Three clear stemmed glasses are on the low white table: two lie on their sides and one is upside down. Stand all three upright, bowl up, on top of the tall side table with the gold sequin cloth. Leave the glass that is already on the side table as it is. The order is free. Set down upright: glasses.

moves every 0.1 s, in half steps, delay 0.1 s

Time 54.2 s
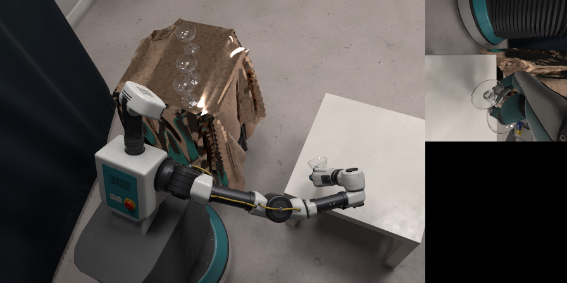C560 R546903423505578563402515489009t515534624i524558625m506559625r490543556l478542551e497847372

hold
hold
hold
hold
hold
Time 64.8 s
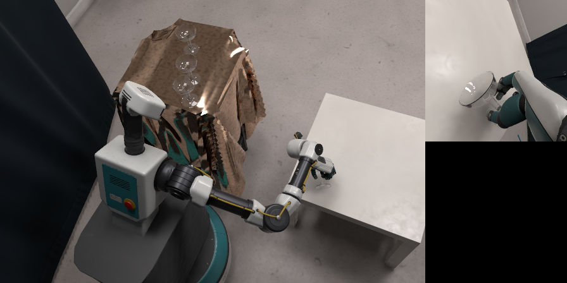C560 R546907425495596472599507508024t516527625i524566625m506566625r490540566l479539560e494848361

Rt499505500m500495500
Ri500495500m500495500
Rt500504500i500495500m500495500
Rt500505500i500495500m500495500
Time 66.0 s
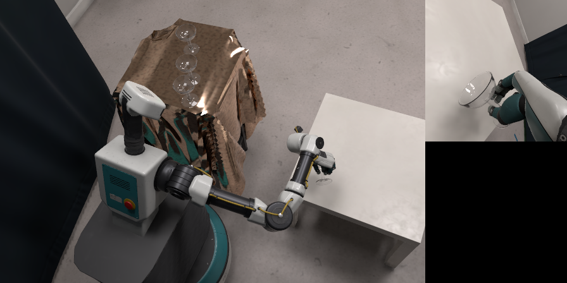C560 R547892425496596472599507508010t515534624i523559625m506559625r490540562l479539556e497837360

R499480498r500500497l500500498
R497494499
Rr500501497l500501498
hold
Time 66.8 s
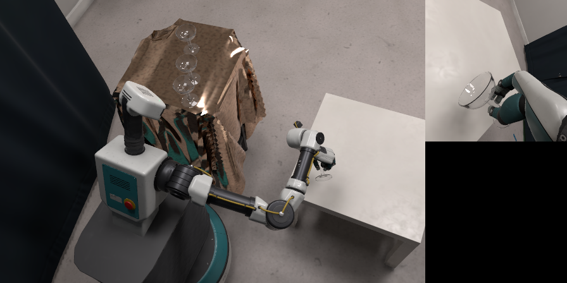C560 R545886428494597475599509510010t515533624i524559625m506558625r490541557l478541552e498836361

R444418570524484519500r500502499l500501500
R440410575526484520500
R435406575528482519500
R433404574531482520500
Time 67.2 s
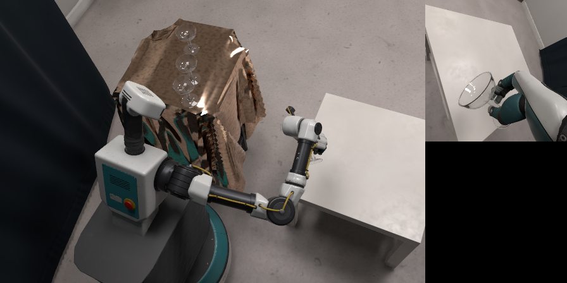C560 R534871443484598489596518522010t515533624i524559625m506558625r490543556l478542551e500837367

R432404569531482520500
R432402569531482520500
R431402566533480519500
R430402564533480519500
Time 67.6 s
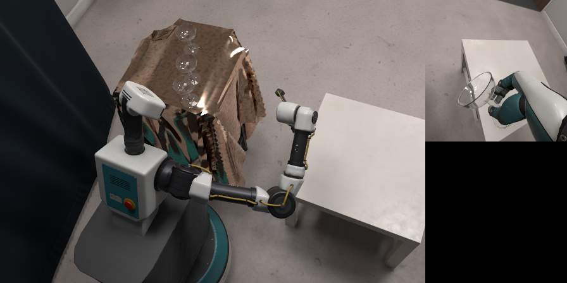C560 R521853457472596506589524538010t515533624i524559625m506558625r490543556l478542551e501838376

R429400562534480521500
R430402560534480521500
R429402558534480521500
R429398558535480520500
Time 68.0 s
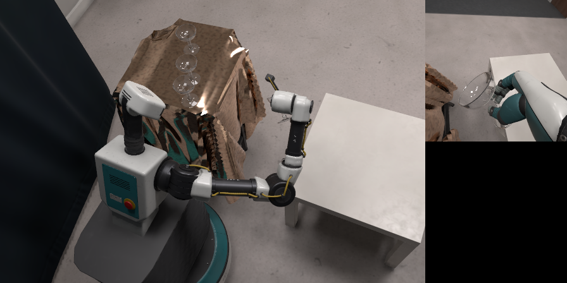C560 R508834470458588522580524555010t515533624i524559625m506558625r490543556l478542551e501839389

R428398556535480520500
R427398554534480518500
R424400553533478519500
R422400554533478519500
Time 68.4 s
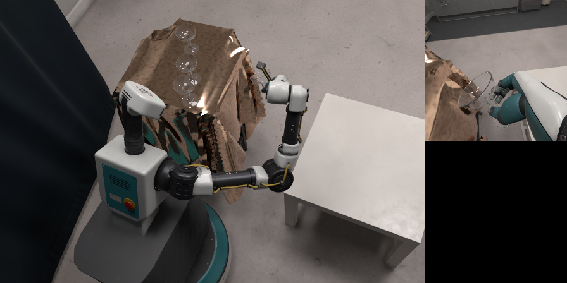C560 R493815482444575534568519570010t515533624i524559625m506558625r490543556l478542551e499838404

R421406555531478520500
R417410557531478520500
R409422559529478521500
R400436564527476522500
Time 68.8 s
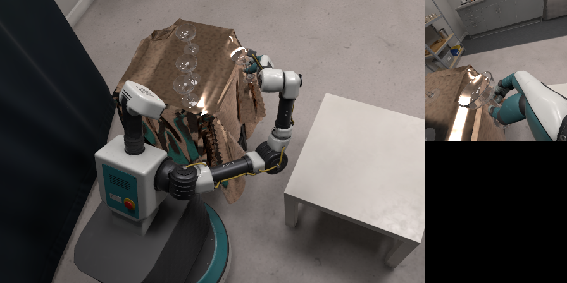C560 R478797493429560538555511583010t515533624i524559625m506558625r490543556l478542551e493836421

R390458567525476521500
R385476569522474520500
R388496566521476518500
R392514561518478518500
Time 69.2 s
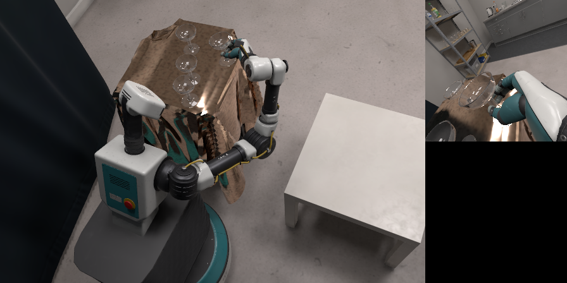C560 R457789506416543533539504592010t515533624i524559625m506558625r490543556l478542551e480840437

R419534545514484513500
R455550521
R487554505504498503500
R499546498
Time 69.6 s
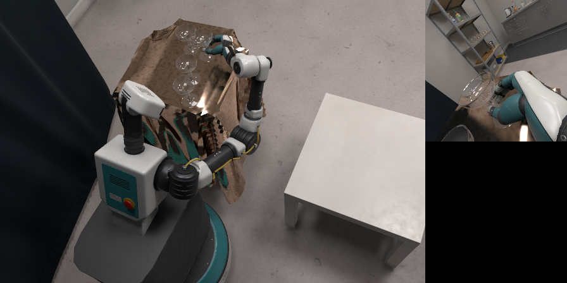C560 R443796514410534528530499595010t515533624i524559625m506558625r490543556l478542551e471851439

R499528498
R497512499
hold
hold
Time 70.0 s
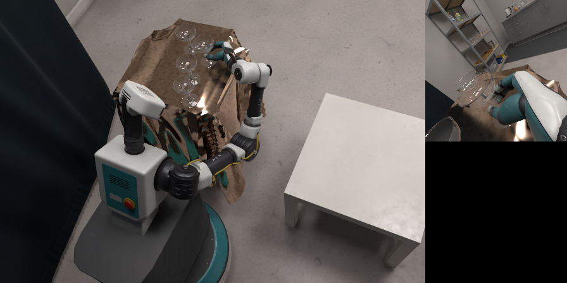C560 R444802514410534529530499595010t515533624i524559625m506558625r490543556l478542551e471854437

hold
R497498499
R497500499501500502500
R497502499502500504500m500493497
R497502499503500505500
R497502499
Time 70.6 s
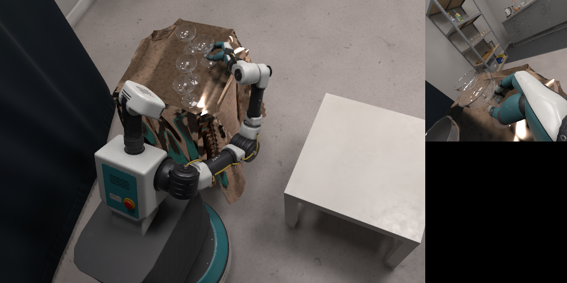C560 R443802514410532529530499595010t515533624i524559625m507559625r490543556l478542551e471855436

R497502499501500502500
R497502499
R497502499
R497502499
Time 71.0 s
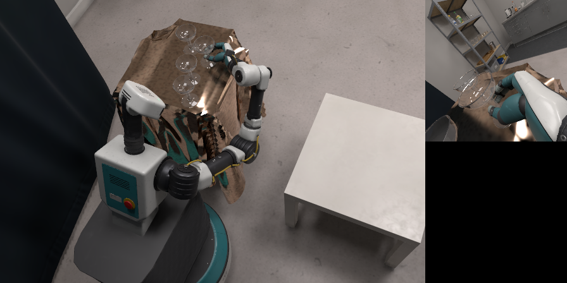C560 R443803514409531529530498595010t515534624i524559625m507559625r490543556l478542551e470856435

R497500499
R497496499
hold
hold
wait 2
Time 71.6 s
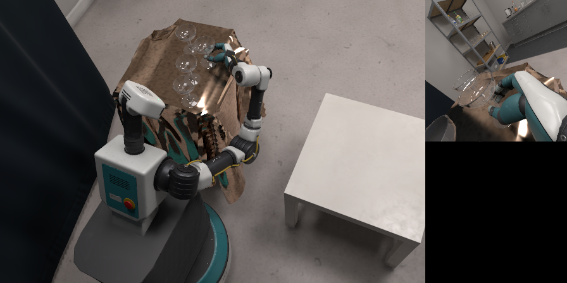C560 R443804514409531529530498595010t515534624i524559625m507559625r490543556l478542551e470856435

hold
Rt501513496i499493498m499494498
Rt500505499i499497499m500497499
Rt500499500i500501500m500501500
Rt500497500i500503500m500503500
Rt500496500i500505500m500505500
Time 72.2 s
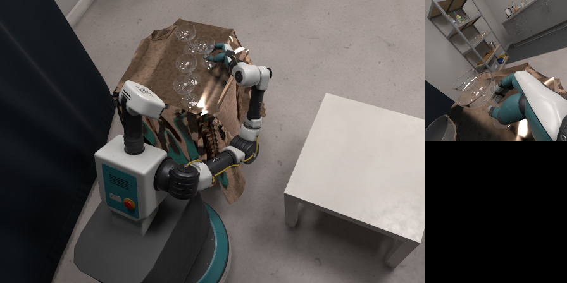C560 R443804514409531529530498595013t515532625i524560626m507560626r490543556l478542551e470856435

Rt500491500i500510500m500510500r500499502l500500502
Rt500493500i500508500m500508500r500498506l501498505
Rt500496500i500505500r500498504l501497505
Rr500499507l501498505
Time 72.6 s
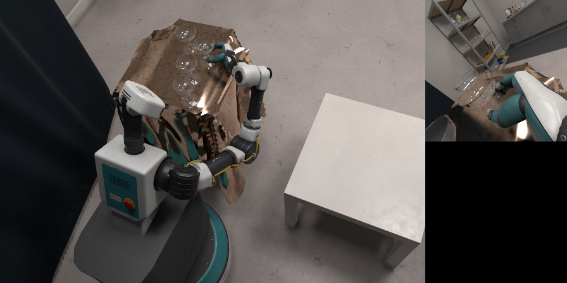C560 R443804514409531529530498595030t515524624i524569625m507569625r490541559l478541554e470856435

Rr500499505l500500503
R499496498t500496500i500504500m500504500l500500502
R512494493t500491500i500509500m500509500r500500502l500500502
R532490488r500500501
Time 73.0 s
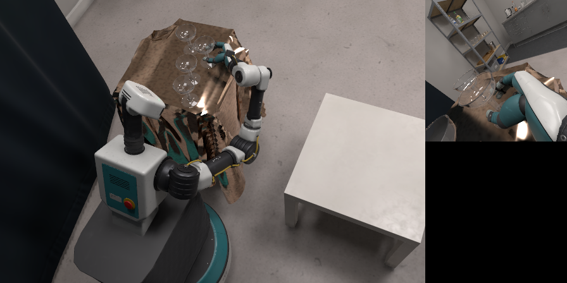C560 R444804514409531529530498595034t515522624i524572626m507572625r490540565l478539558e471856435

R552486482
R564484480
R576478476501502497500
R583468472502504495500
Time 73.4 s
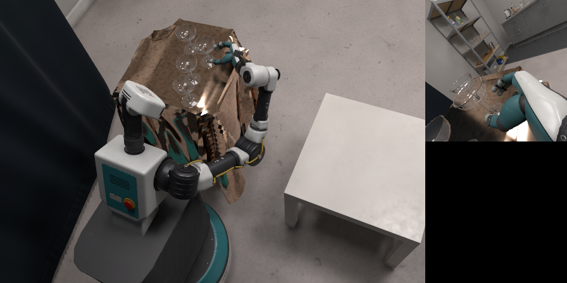C560 R454802511409531529530498595048t515515624i524578626m507579626r490540566l478539559e479852430

R582448463505512484500
R577428457507520474500
R569420455507524467500
R559424458507524467500
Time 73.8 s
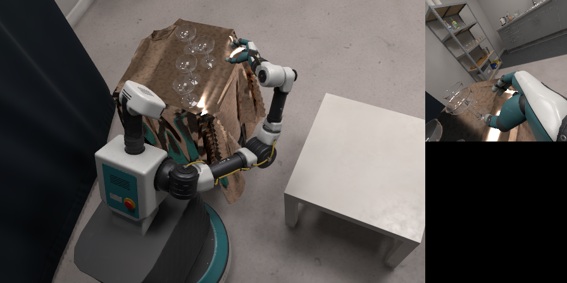C560 R471792504417540538538491592048t515515624i524578626m507579626r490540566l478539560e490841423

R548438463507520471500
R537452472505516479500
R522470482502510487500
R507484492502504495500
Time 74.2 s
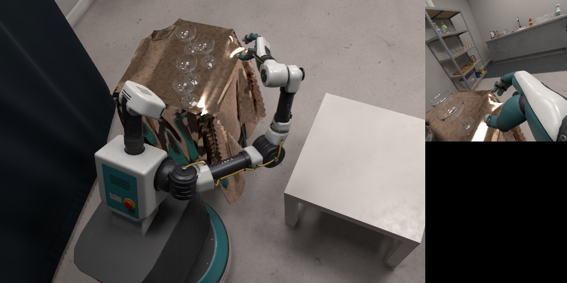C560 R481782498431552550547481586048t515515624i524578626m507579626r490540566l478539560e495832419

hold
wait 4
R496498500
hold
hold
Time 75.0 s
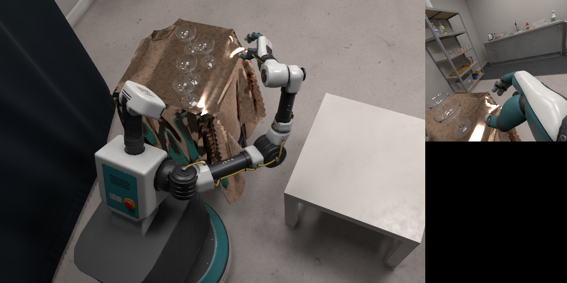C560 R481781497432553550547480586048t515515624i524578626m507579626r490540566l478539560e495832419

hold
hold
hold
hold
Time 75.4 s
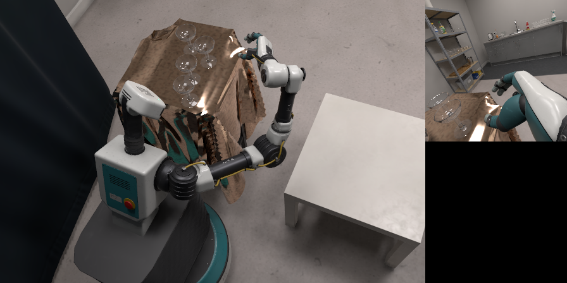C560 R481781497432553550547480586048t515515624i524578626m507579626r490540566l478539560e495832419

hold
hold
hold
hold
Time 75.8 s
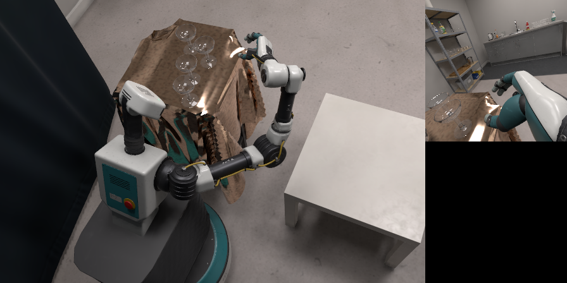C560 R481781497432553550547480586048t515515624i524578626m507579626r490540566l478539560e495832419

done
